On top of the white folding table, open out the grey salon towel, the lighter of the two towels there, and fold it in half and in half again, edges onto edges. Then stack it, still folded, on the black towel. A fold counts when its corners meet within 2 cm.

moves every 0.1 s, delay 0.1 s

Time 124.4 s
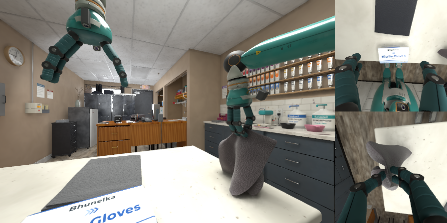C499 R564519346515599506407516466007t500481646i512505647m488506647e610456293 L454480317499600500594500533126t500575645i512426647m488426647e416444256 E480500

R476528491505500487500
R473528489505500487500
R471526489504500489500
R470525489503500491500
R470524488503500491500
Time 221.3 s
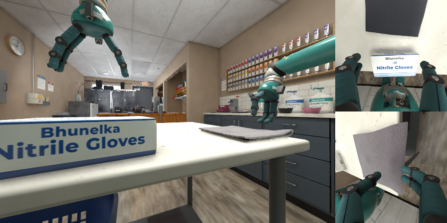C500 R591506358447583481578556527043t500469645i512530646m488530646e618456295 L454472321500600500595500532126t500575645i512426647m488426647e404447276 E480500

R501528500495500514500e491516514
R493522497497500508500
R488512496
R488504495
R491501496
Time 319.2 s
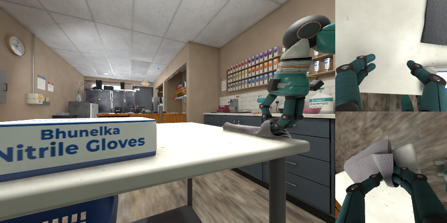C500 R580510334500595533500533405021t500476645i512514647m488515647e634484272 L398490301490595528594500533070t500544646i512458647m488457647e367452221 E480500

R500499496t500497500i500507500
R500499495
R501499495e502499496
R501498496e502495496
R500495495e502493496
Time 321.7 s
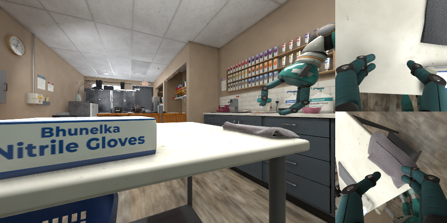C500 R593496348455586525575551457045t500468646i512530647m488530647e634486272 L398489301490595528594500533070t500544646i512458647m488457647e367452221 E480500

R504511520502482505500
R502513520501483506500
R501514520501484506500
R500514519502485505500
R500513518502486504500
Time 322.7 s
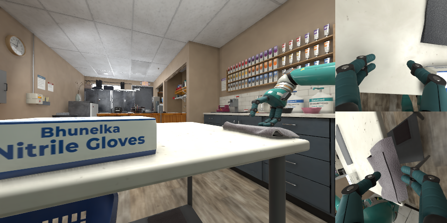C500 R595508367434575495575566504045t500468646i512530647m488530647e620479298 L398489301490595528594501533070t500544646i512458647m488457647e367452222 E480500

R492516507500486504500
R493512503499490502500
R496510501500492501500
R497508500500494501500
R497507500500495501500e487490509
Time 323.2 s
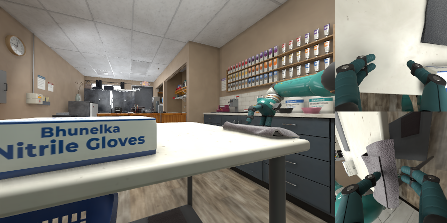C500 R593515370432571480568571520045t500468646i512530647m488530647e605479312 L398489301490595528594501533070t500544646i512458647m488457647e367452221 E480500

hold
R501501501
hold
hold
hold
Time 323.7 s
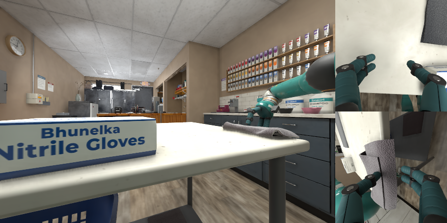C500 R592517370432570477566572523045t500468646i512530647m488530647e601477316 L398489301490595528594500533070t500544646i512458647m488457647e367452222 E480500

hold
hold
hold
Re500494500
hold
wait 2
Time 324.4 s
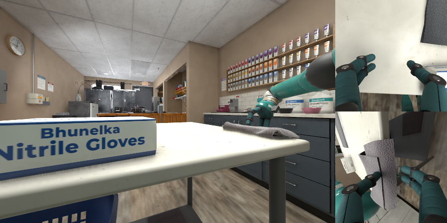C500 R592518370432570476566572523045t500468646i512530647m488530647e601476316 L398489301490595528594500533070t500544646i512458647m488457647e367452221 E480500

R500499501e498494500
R500499501501499500500e497493500
Re498494500
Rt500501500
R498502499498500501500t500494500i500507500m500507500e495500501
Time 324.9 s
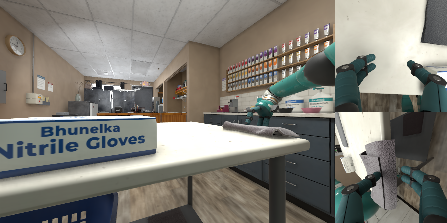C500 R592517370432570477566572524045t500468646i512530647m488530647e600473316 L398489301490595528594500533070t500544646i512458647m488457647e367452222 E480500

R495503498497501504500e491505507
R493503498498500506500t500494500e490509506
R492504499499499506500m500502500e493508502
R491504499499500504500e502501501
R491503499499500502500e508489493
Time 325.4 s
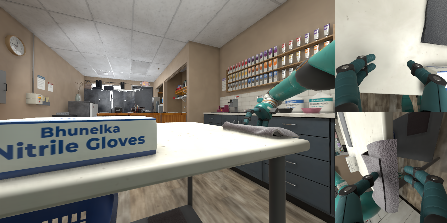C500 R590519369427564475560577521057t500463646i512536647m488537647e597476318 L398489301490595528594500533070t500544646i512458647m488457647e367452222 E480500

R491500497e515482491
R491498497e512483490
R493492498
R496491499
R498489499
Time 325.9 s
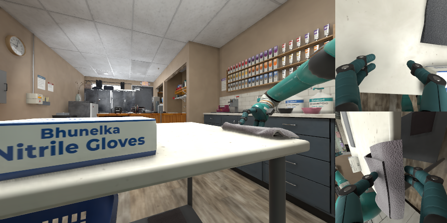C500 R585518368426562474559578520057t500462646i512537647m488537647e602469314 L398489301490595528594500533070t500544646i512458647m488457647e367452221 E480500

R499488500
R500488500
R500488500
R500489500
R500491500
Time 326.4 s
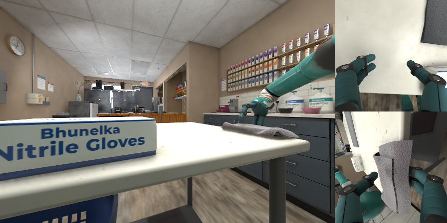C500 R584512367426562474559578520057t500462646i512537647m488537647e603465313 L398489301490595528594500533070t500544646i512458647m488457647e367452221 E480500

R500493500
R500495500
R501497500
hold
hold
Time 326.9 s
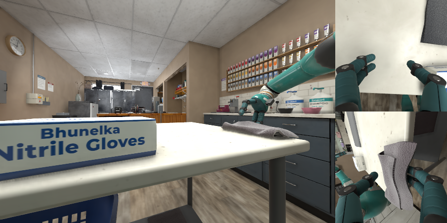C500 R584509367426562474559578520057t500462646i512537647m488537647e603464313 L398489301490595528594500533070t500544646i512458647m488457647e367452221 E480500

hold
R499501500t500505500i500495500m500495500
hold
R499502500t500505500i500495500m500495500
R499502500t500505500i500495500m500495500
R499502500t500505500i500495500m500495500
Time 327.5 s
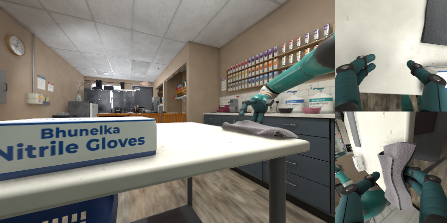C500 R584509367426562474559578520048t500467646i512532647m488532647e603464313 L398489301490595528594500533070t500544646i512458647m488457647e367452221 E480500

R499502499t500505500i500495500m500495500
R498502499t500505500i500494500m500495500
R499502500t500505500i500494500m500495500
R499502500t500505500i500494500m500495500
R499502500t500505500i500494500m500495500
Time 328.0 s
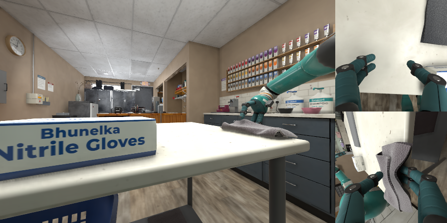C500 R583510367426562474559578520033t500474646i512524647m488525647e604464312 L398489301490595528594500533070t500544646i512458647m488457647e367452221 E480500

R499502499t500505500i500494500m500495500
R498503499t500505500i500494500m500495500
Rt500505500i500494500m500495500
R499502500t500505500i500494500m500495500
R499502500t500505500i500494500m500494500
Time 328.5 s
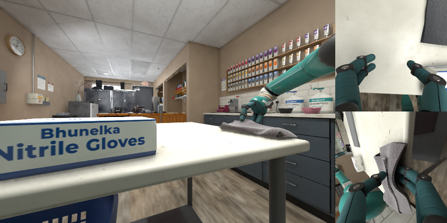C500 R583511367426562474559578520019t500482646i512516647m488519647e605464312 L398489301490595528594500533070t500544646i512458647m488457647e367452221 E480500

R498502500t500506500i500494500m500494500
Rt500506500i500494500m500494500
R500501500t500507499i500493499m500494499
Rt500503499i500492499m500493499
Ri500492498m500493499
Ri500496498
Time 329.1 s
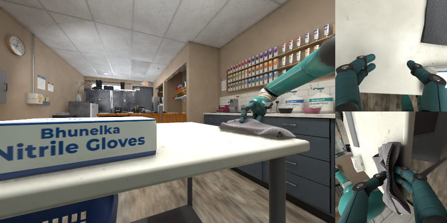C500 R582512367426562474559578520010t500484647i512511648m488513647e605464312 L398489301490595528594500533070t500544646i512458647m488457647e367452221 E480500

Rm500493499
Ri500498499m500493499
Rm500493499
Rm500492499
Rt500508497i500495498m500495498
Rt500512496i500492497m500493497
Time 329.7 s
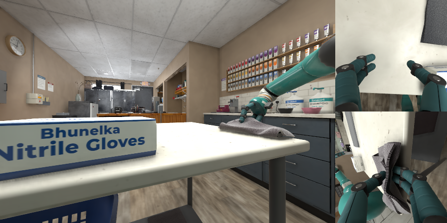C500 R582512367426562474559578520010t500482647i512510648m488508648e605464312 L398489301490595528594500533070t500544646i512458647m488457647e367452221 E480500

Rt500515494i500490496m500491495
hold
hold
hold
R500498499
R499496499501500499500
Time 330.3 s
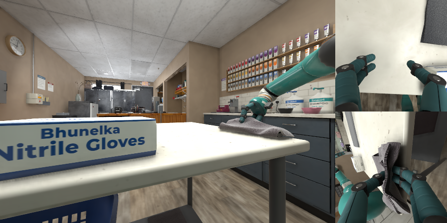C500 R582512367426562474559578520008t500483647i512509647m488508648e605464312 L398489301490595528594500533070t500544646i512458647m488457647e367452221 E480500

R499494500
R499492500
R499492499
R498492499
hold
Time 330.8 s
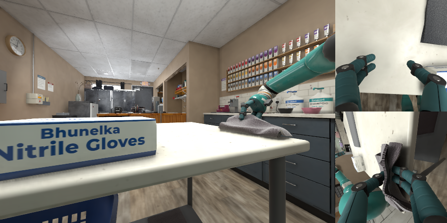C500 R582509367427563474559578521008t500483647i512509647m488508648e606462310 L398489301490595528594500533070t500544646i512458647m488457647e367452221 E480500

R500498500
hold
hold
hold
hold
R501504500499500501500
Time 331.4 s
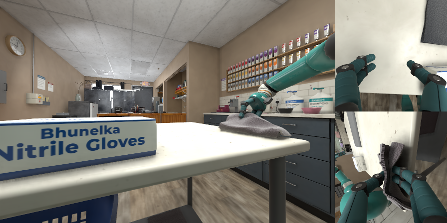C500 R581508366427563474559578521008t500483647i512509647m488508648e606461310 L398489301490595528594500533070t500544646i512458647m488457647e367452221 E480500

R503507501
R504510502
R505512502
R505512502
R505511502
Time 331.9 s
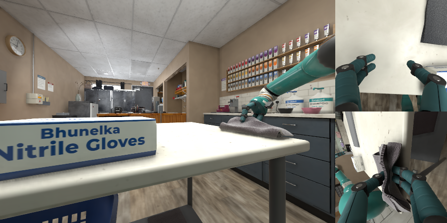C500 R583512367426562474559578520008t500484647i512509647m488508648e604464312 L398489301490595528594500533070t500544646i512458647m488457647e367452221 E480500

R503507501
hold
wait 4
R501500500
hold
hold
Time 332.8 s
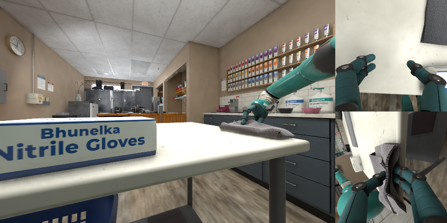C500 R584515368426562474559578520008t500484647i512509647m488508648e603467313 L398489301490595528594500533070t500544646i512458647m488457647e367452221 E480500

hold
hold
R500500501501501498500t500511496i500494497m500493497
R500500501502501495500t500499498i500506499m500506499
R500500500502500496500t500486499i500520499m500520499
Rt500481499i500523499m500524499
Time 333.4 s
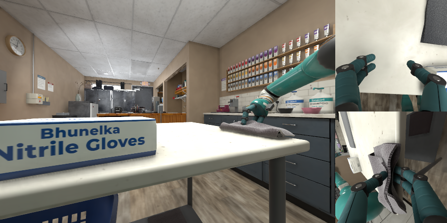C500 R584515368428565476562576521013t500483646i512513647m488512647e604465312 L398489301490595528594500533070t500544646i512458647m488457647e367452221 E480500

R500501501t500481499i500522499m500522499
Rt500491500i500512500m500513500
Ri500504500m500504500
R500500500t500501500i500499500
R500501500
R500502500i500499500
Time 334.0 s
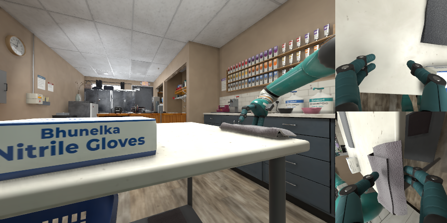C500 R585515368429566476562575522054t500464646i512535647m488535647e605465312 L398489301490595528594500533070t500544646i512458647m488457647e367452221 E480500

R500503500
R500503500
R501503501
R501504501
R501504500
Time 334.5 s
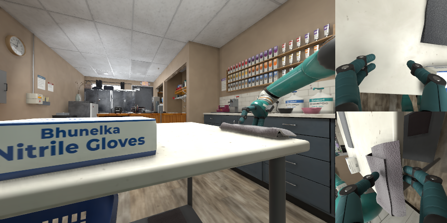C500 R585516368429566476562575522052t500465645i512534647m488534647e604466312 L398489301490595528594500533070t500544646i512458647m488457647e367452221 E480500

R501504500
R501504500
R500504500
hold
R500501500
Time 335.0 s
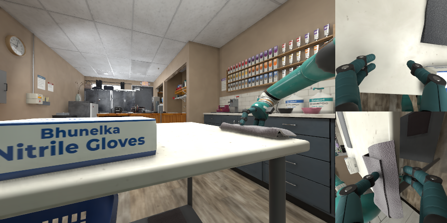C500 R585519368429566476562575522052t500465645i512534647m488534647e604467313 L398489301490595528594500533070t500544646i512458647m488457647e367452221 E480500

hold
hold
R501497500501500496500t500497500i500503500m500503500
R501494500502500492500t500496500
R501490499504500488500m500502500e510476488
R501488499505500485500t500499500e510472485
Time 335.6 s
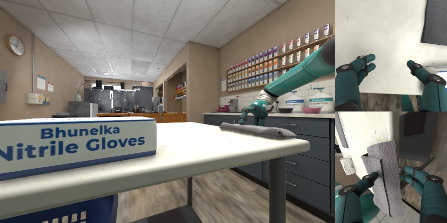C500 R585517368434572477568570523057t500462645i512536647m488536647e605464311 L398489301490595528594501533070t500544646i512458647m488457647e367452221 E480500

R501488498505500485500
R501490497505500485500
R500492496505500485500
R498493496506500485500
R497493496506500484500
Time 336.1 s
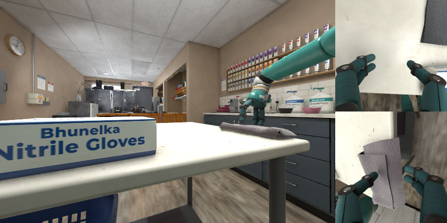C500 R586513366457589485584545529058t500462645i512537647m488537647e611453303 L398489301490595528594500533070t500544646i512458647m488457647e367452221 E480500

R496493496505500484500
R496495496505500485500
R497496496505500486500
R498498496505500488500
R498500497504500490500
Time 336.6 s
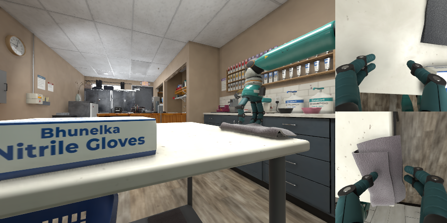C500 R585510364484599494593517532058t500462645i512537647m488537647e615450297 L398489301490595528594500533070t500544646i512458647m488457647e367452221 E480500

R498501498502500493500
R498501498501500495500
R499500499501500497500
hold
hold
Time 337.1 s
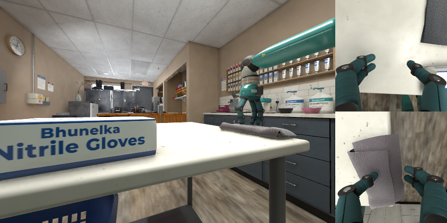C500 R584510364495600498594506533058t500462645i512537647m488537647e616450296 L398489301490595528594500533070t500544646i512458647m488457647e367452221 E480500

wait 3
R500502500
R500504500
R500505500
R500505500
R499505499
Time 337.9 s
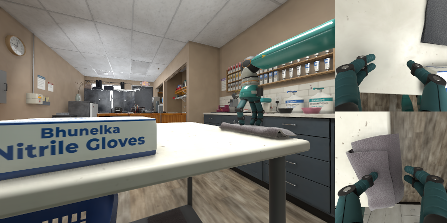C500 R584512364494600498594506533058t500462645i512537647m488537647e616450296 L398489301490595528594500533070t500544646i512458647m488457647e367452221 E480500

R499505499
R500506500
R500506500
R500500500
hold
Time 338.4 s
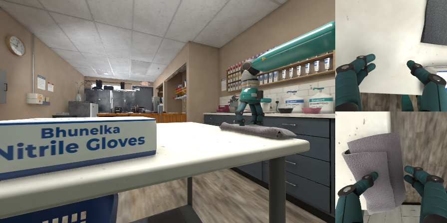C500 R584514363494600498594506533057t500462645i512537647m488537647e616450296 L398489301490595528594500533070t500544646i512458647m488457647e367452221 E480500

Rt500499501
hold
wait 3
R498500499
R495501498
R492501498
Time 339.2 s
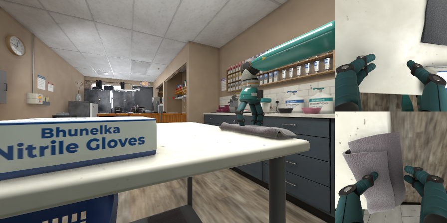C500 R584514363494600498594506533057t500462646i512537647m488537647e616450296 L398489301490595528594500533070t500544646i512458647m488457647e367452221 E480500

R490501497
R490500497t500498500
R492500497
R494501498
R495501499
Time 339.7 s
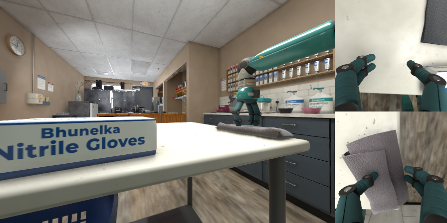C500 R579514362494600498594506533057t500462646i512537647m488537647e615450297 L398489301490595528594500533070t500544646i512458647m488457647e367452221 E480500

hold
hold
hold
Rt500504500i500495500m500495500
R498501499t500505500
R497501499t500505500i500495500m500495500
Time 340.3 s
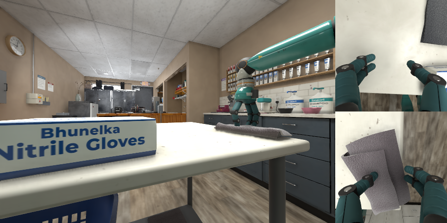C500 R578514361494600498594506533057t500462646i512536647m488536647e615450297 L398489301490595528594500533070t500544646i512458647m488457647e367452221 E480500

R497501499t500505500i500495500m500495500
R497501499t500505500i500495500m500495500
R497501499t500505500i500495500m500494500
R497501499t500505500i500495500m500494500
R497501499t500505500i500495500m500494500
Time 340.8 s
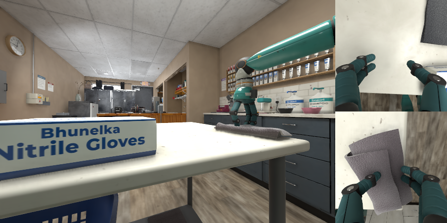C500 R576514361494600498594506533042t500469646i512529647m488529647e615450297 L398489301490595528594500533070t500544646i512458647m488457647e367452221 E480500

R497501499t500505500i500495500m500494500
R498501499t500505500i500495500m500494500
R498501499t500505500i500495500m500493500
R497501499t500506500i500495500m500493499
R497501499t500506500i500494500m500493499
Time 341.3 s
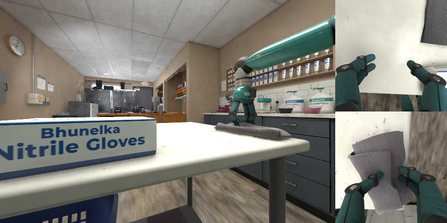C500 R575514360494600498594506533031t500475646i512523647m488523647e615450297 L398489301490595528594500533070t500544646i512458647m488457647e367452221 E480500

R497501499t500506500i500494500m500493499
R497502499t500506499i500494499m500493499
R497501499t500507499i500493499
R497501499t500507499m500494499
R496502499i500494500m500494500
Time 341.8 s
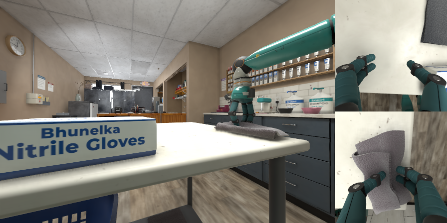C500 R573513360494600498594506533020t500480646i512518647m488517647e615449297 L398489301490595528594500533070t500544646i512458647m488457647e367452221 E480500

R497501499t500501499i500494499
Ri500496499m500498499
R499502500t500508497i500494497m500494497
Rt500516495i500490496m500490496
Rt500521492i500487494m500486494
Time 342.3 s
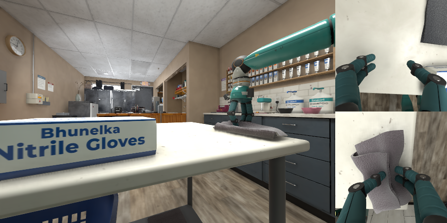C500 R572513359494600498594506533017t500480646i512515647m488515647e614449298 L398489301490595528594500533070t500544646i512458647m488457647e367452221 E480500

Rt500518493
Ri500489496
hold
R500499500
R499496500
R498493500
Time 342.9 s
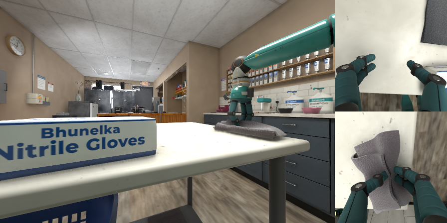C500 R572513359494600498594506533010t500486645i512513646m488513646e614449298 L398489301490595528594500533070t500544646i512458647m488457647e367452221 E480500

R498489499
R498488499
R498489499
R498492499
R498494500
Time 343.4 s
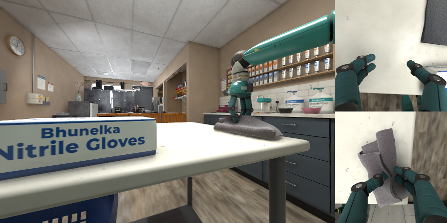C500 R571508359494600498594506533009t500486645i512512646m488513646e614449298 L398489301490595528594500533070t500544646i512458647m488457647e367452221 E480500

R499496500
hold
R500499500
hold
hold
hold
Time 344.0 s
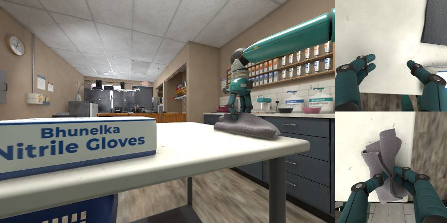C500 R571506359494600498594506533009t500486645i512512646m488513646e614448298 L398489301490595528594500533070t500544646i512458647m488457647e367452221 E480500

R499504500
R499509500500499500500
R499513500
R499514501
R499511501
R499509500
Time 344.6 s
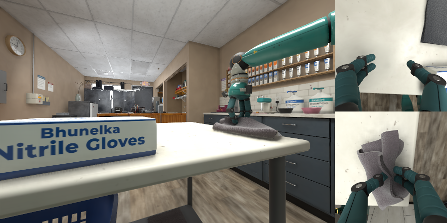C500 R570511359495600498594506533009t500486645i512512646m488513646e614449298 L398489301490595528594500533070t500544646i512458647m488457647e367452221 E480500

hold
hold
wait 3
R502503501500501500500t500511495i500493497m500491497
R504503502t500495499i500508500m500507500
R504503502t500476501i500525501m500524501
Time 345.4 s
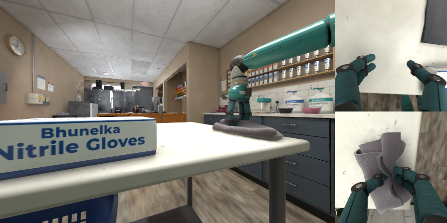C500 R570513359494600498594506533009t500486645i512512646m488513646e614449298 L398489301490595528594500533070t500544646i512458647m488457647e367452221 E480500

R504503501t500471501i500530501m500529500
R504502501t500471500i500526500m500528499
R504501501t500478499i500513500m500514499
R503501501t500485499m500504500
R503500501t500491499
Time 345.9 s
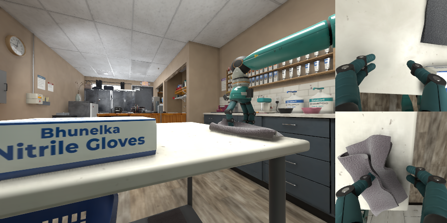C500 R572514360494600498594506533072t500455645i512543646m488544646e614450298 L398489301490595528594500533070t500544646i512458647m488457647e367452221 E480500

R503500501t500496499
R503500501t500499500i500499500
R503501501t500503501
R503500501t500505501
R504500501t500507501
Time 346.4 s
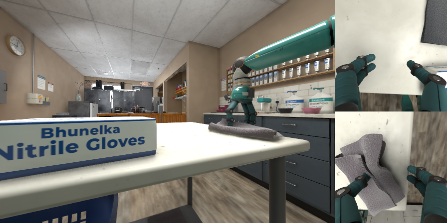C500 R573514360494600498594506533079t500447644i512543647m488543647e614450298 L398489301490595528594500533070t500544646i512458647m488457647e367452221 E480500

R504500502t500507501
R504501502t500506501
R503501501t500506500
R503500501
R503500501t500504500
